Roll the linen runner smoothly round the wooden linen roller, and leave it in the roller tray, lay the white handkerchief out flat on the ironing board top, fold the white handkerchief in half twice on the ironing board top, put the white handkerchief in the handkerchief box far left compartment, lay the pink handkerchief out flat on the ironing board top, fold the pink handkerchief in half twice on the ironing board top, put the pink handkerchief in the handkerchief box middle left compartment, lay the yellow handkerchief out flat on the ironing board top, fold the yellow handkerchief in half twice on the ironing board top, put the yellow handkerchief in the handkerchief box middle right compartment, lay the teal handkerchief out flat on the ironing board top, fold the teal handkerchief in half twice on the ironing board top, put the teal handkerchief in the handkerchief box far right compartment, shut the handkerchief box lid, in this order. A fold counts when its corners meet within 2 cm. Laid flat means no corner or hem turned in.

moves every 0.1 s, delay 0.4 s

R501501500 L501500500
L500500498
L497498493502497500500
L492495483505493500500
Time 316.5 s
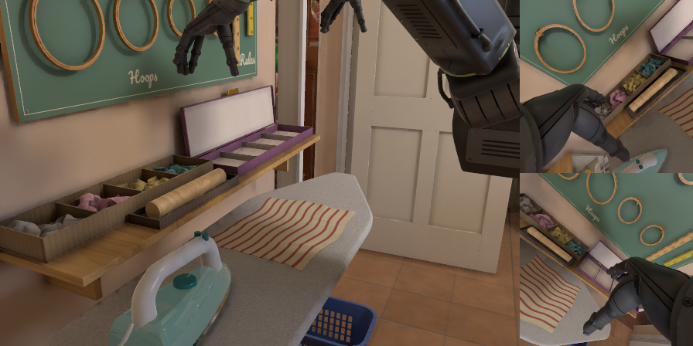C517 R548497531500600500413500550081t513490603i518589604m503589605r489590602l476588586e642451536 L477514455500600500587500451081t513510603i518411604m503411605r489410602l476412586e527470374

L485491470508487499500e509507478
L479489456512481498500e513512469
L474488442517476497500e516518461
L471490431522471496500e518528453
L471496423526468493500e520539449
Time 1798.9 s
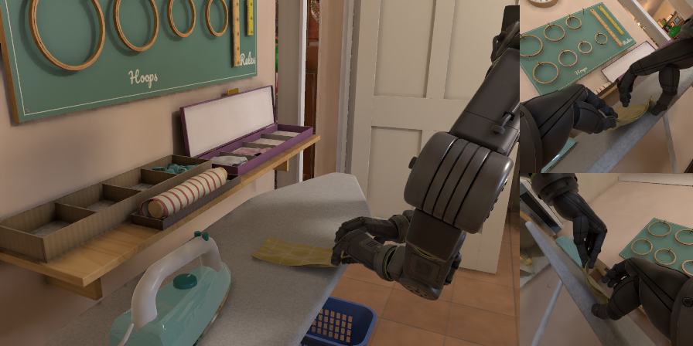C517 R546613472425564485439423479040t513513604i518565605m504566605r490566602l477567592e636577541 L541609457461571558548570447000t513466605i522459605m502460606r490462602l477460592e555539372

hold
hold
hold
hold
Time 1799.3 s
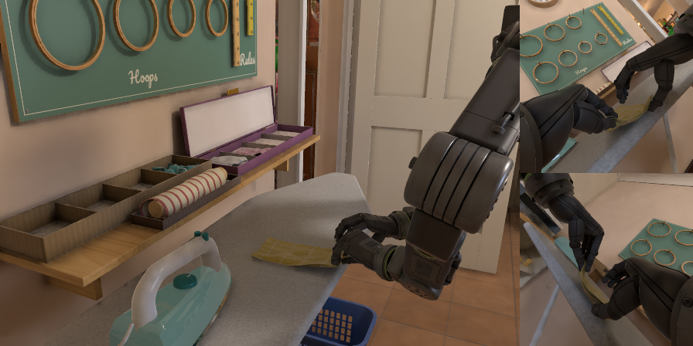C517 R546611472425564485439423479040t513513604i518565605m504566605r490566602l477567592e636577541 L541609457461571558548570447000t513466605i522459605m502460606r490462602l477460592e555539372

R503503501t500505500i500495500m500495500r500495500l500495500
R504505502t500508500i500493500m500492500r500492500l500492500
R506508504t500512500i500489500m500488500r500488500l500488500
R506509504t500503500i499499500m500499500r500495500l500495500
R506509504t500509498i499496499m500498499r500496500l500496500
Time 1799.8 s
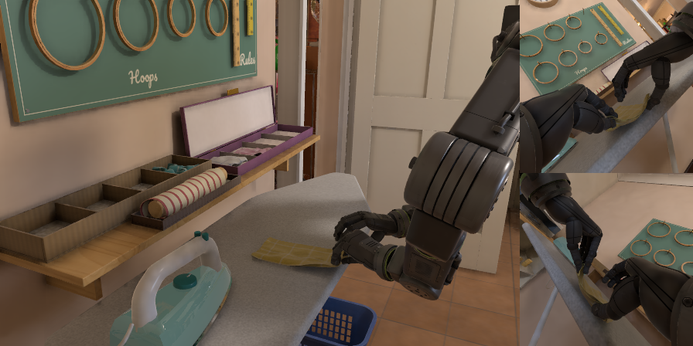C517 R546610472425564485439423479039t513514604i518565605m504566605r490566602l477567592e636577541 L541609457461571558548570447000t513466605i522459605m502460606r490462602l477460592e555539372

R506508503t500502500i500497500m500496500r500496500l500497500
Rt500503500m500496500r500495500l500495500
R503504502t500501501i500497501m500496501r500494500l500495500
Rt500503500i500496500m500495500r500494500l500495500
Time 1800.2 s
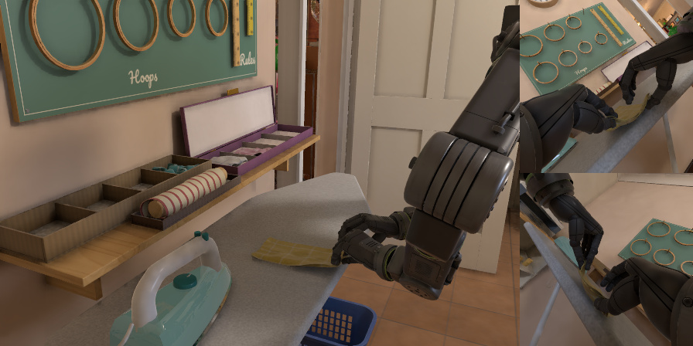C517 R547612473425564485439423479022t513522604i518557605m504557605r490555602l477557592e637577542 L541609457461571558548570447000t513466605i522459605m502460606r490462602l477460592e555539372

Rt500503500i500495500m500495500r500494500l500495500
Rt500504500i500494500m500494500r500494500l500495500
Rt500504500i500495500m500495500r500494500l500495500
Rt500504500i500494500m500495500r500494500l500495500
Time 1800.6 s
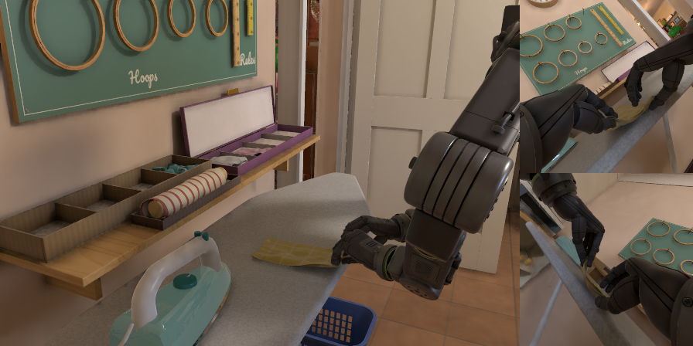C517 R548614474424564485440423479015t513526604i518553605m504553605r490550602l477552592e638577542 L541609457461571558548570447000t513466605i522459605m502460606r490462602l477460592e555539372

Rt500504500i500494500m500494500r500495499l500495500
Rt500504500i500494499m500495500l500495500
Rt500505500i500494498m500494499
Rt500506500i500494498m500495499r500499500
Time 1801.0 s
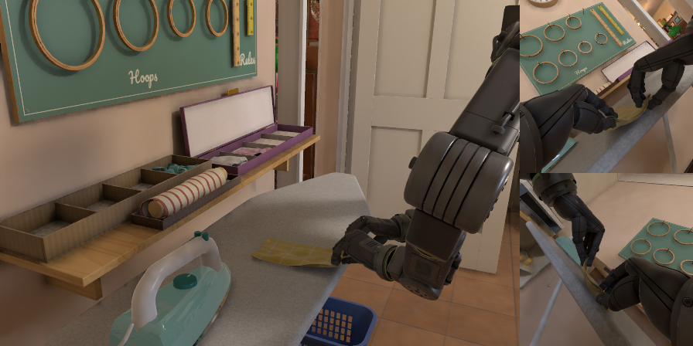C517 R548614474425564485439423479003t513531604i518547606m504546606r490542603l476546592e638577542 L541609457461571558548570447000t513466605i522459605m502460606r490462602l477460592e555539372

Rt500507499
Rt500512496i499494498m500496498
Rt501520492i498489496m501493497
R500500500500501499500t502526489i497486494m501492496
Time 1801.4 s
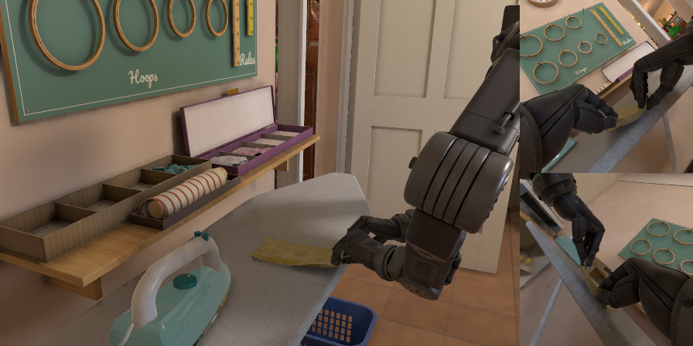C517 R548614474425564485439423479000t513531605i518543606m503541606r490539602l476540592e638577542 L541609457461571558548570447000t513466605i522459605m502460606r490462602l477460592e555539372

R499495501499502497500t502525489 L499500500499500498500
R498491501497503494500t502526489 L497498500498500495500
R497488502496504492500 L495497499497500494500
R496487502496504490500 L494496500497500493500
R494486502495505490500 L493495500497499493500
R494485502495504490500 L493494501497499492500
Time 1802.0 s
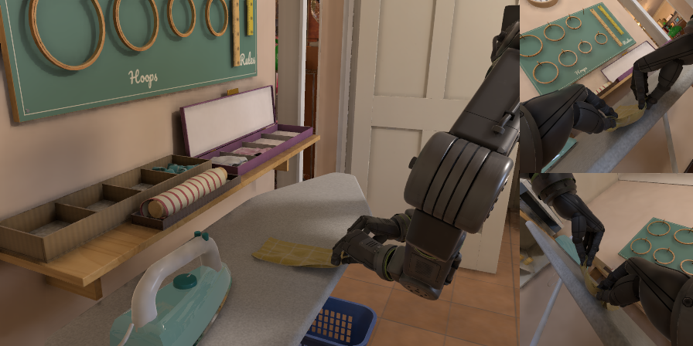C517 R548613474425564485439424479000t514534605i522542605m503539606r490538602l476540592e638577542 L541609457461572558549569447000t513466605i522459605m502460606r490462602l477460592e555539372

R493485503495504489500 L493492503497500491500
R492485504494504487500 L492490504497500490500
R491485505494504486500 L490487506496500489500
R489485506493504486500 L488486506496500488500
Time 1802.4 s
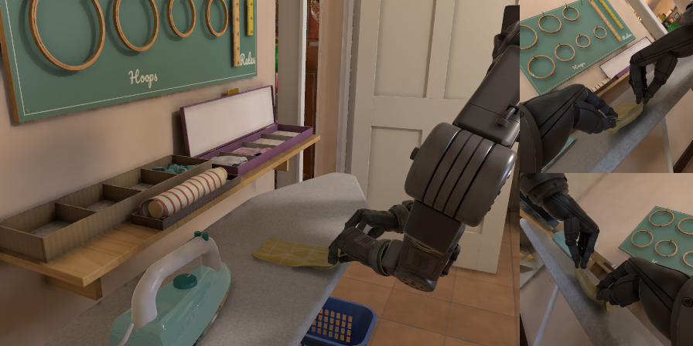C517 R547610475431571485431429485000t515535605i522542605m503538606r490538602l476540592e638577542 L540608457466576556554564445000t513466605i522459605m502460606r490462602l477460592e555536370

R489486505493504486500e479490508 L487485507496500488500
R488486506493504486500 L487485506496500488500
R487487506493503486500 L487486506496500488500
R485488507493503486500 L486487507496501487500
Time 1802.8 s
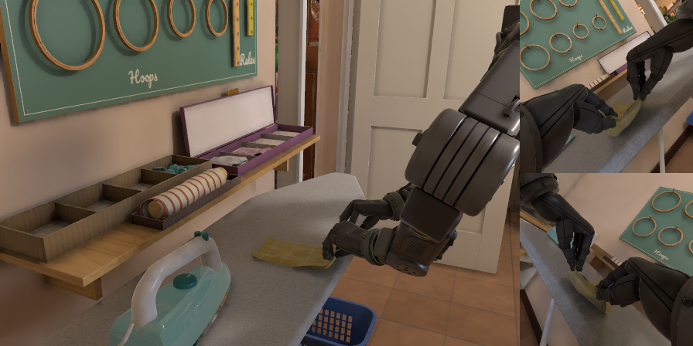C517 R544605476440578484422438493000t515535605i522542605m503538606r490538602l476540592e636576544 L537605458474581553560556443000t513466605i522459605m502460606r490462602l477460592e554532369

R483488508492502487500 L485488508496502487500
R482489509492502487500 L484489509495502487500
R481491510492502487500 L482491509495502487500
R482494511492502487500 L481493510495502487500
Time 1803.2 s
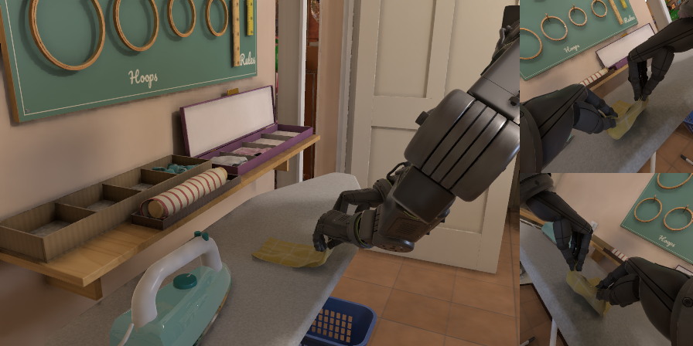C517 R541601477451585480413450500000t515535605i522542605m503538606r490538602l476540592e629573546 L533601460485586549567545441000t513466605i522459605m502460606r490462602l477460592e553527367

R482497511493502488500 L481495510496502488500
R481498511494501489500 L481497510496501490500
R480499511494501490500e479483506 L480498510496501491500
R480500511494501490500 L481499510496501491500e480488518
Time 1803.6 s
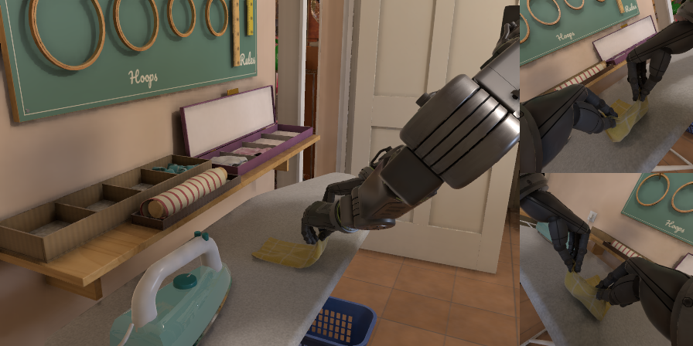C517 R536598480463589474407463506000t514535605i522542605m503538606r490538602l476540592e623569548 L528597462498590544571533438000t513466605i522459605m502460606r490462602l477460592e552523368

R480501511494501490500 L481500509496501491500e479485521
R480501510495501490500 L482500509496501492500
R482501509496500492500 L483501508496501493500
R483502508497500493500 L484503508496501495500
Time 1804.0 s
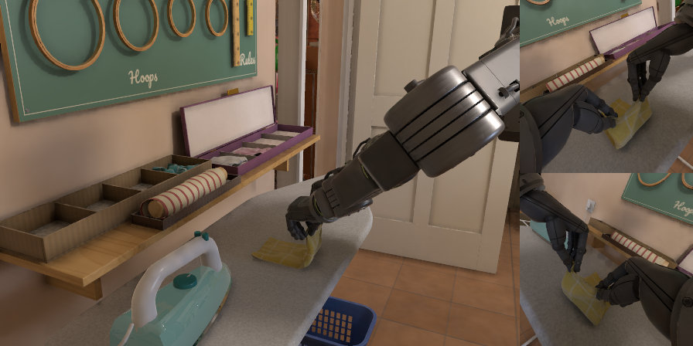C517 R530597483474591468404475510000t514535605i522542605m503538606r490538602l476540592e617564549 L523596465509591540573521435000t513466605i522459605m502460606r490462602l477460592e548521371

R485504508497499494500 L485505507496502496500
R485506508498499495500 L485507507496502496500
R486508508498499495500 L486510508497502496500
R485510508498500496500 L486511508497501496500
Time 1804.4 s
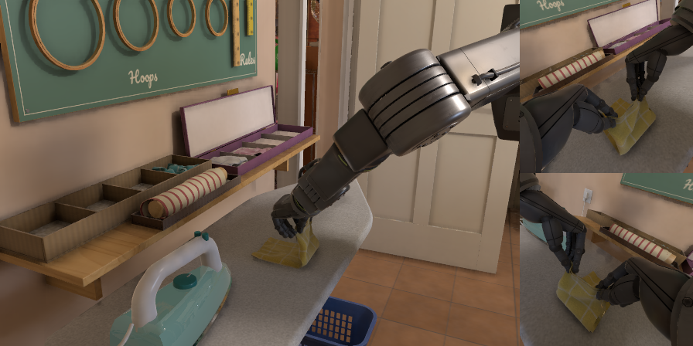C517 R524598486483591463402486512000t514535605i522542605m503538606r490538602l476540592e611559550 L517596468518591537574512434000t513466605i522459605m502460606r490462602l477460592e541517377

R486511508498500495500 L486511507497501496500
R486512508498499496500 L487511507496501496500
R487512507499499496500 L487512507496502497500
R487512508499499496500 L487512507497502497500
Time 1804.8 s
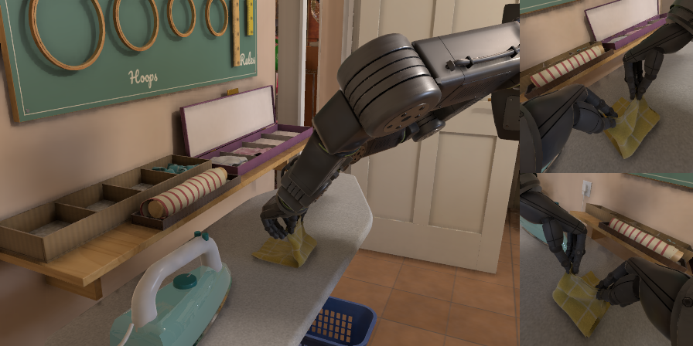C517 R519599488489591460401493511000t514535605i523542605m503538606r490538602l476540592e607556549 L512598470524591533573506432000t513466605i522459605m502460606r490462602l477460592e536513385

R487512507500499496500 L486513507497502498500
R487513507500498496500 L486513507497501498500
R489513506500498496500 L487513506497501498500
R490512505 L488513505497501498500
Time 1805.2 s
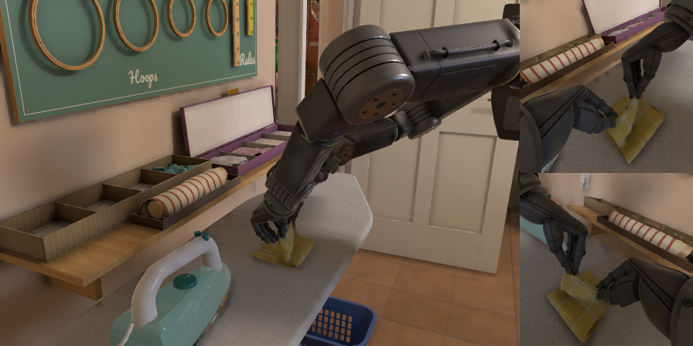C517 R514603490494591458401499510000t514535605i523542606m503538606r490538602l476540592e602553546 L507602472529591529572499431000t513466605i522459605m502460606r490462602l477460592e530510396

R492511505500499498500 L490511505
R493510505 L492509505
R494509504 L494508504
R495508504 L495508503
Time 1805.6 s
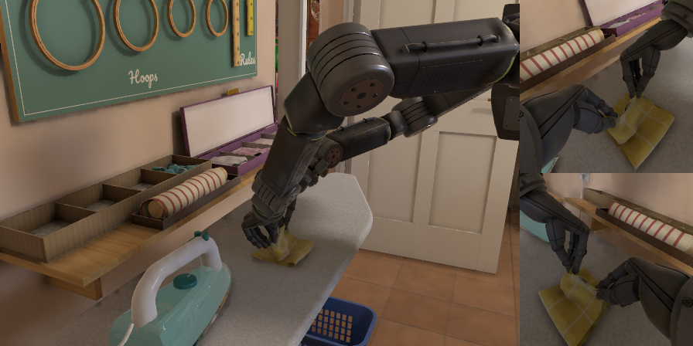C517 R510607492499591458400503508000t514535605i523542606m503538606r490538602l476540592e600551544 L504606474531591526571496430000t513466605i522459605m502460606r490462602l477460592e528510402

R495508503 L496507502
R497507502 L497506501
L499504501
hold
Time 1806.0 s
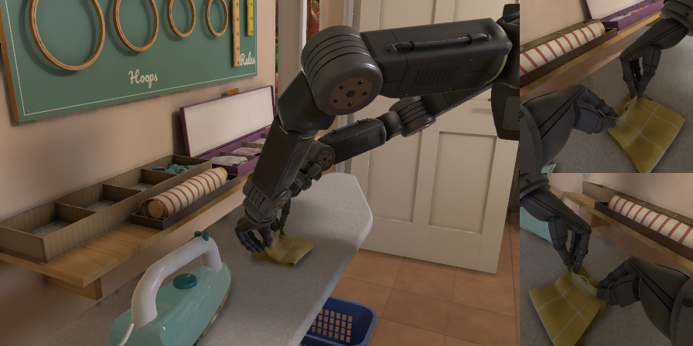C517 R508610493501590457400505507000t515535605i523542606m503538606r490538602l476540592e597551540 L500609475533591524570494429000t513466605i522459605m502460606r490462602l477460592e527511408

R501501501
hold
hold
hold
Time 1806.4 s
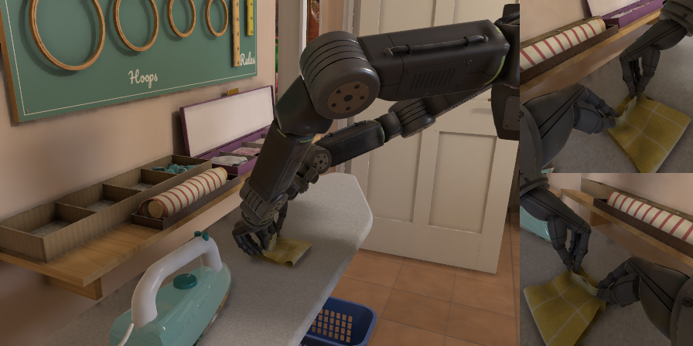C517 R506612494501591458400505507000t515535605i523542606m503538606r490538602l476540592e596551538 L499611476533591524570494429000t513466605i522459605m502460606r490462602l477460592e527513410

hold
hold
L502500499
hold
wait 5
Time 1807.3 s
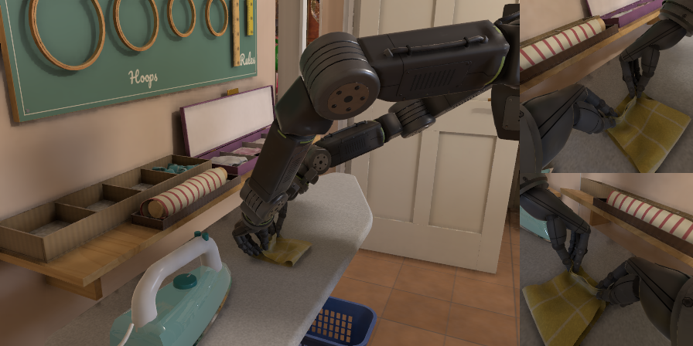C517 R506612494501591458400504507000t515535605i523542606m503538606r490538602l476540592e596551538 L499611476533591524570494429000t513466605i522459605m502460606r490462602l477460592e527513410

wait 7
R500500502 L500501501
R498500503 L499501501
R497500504e496496501 L498502502
R496500505499501500500e495495501 L498502502
Li494512495
hold
R500500501
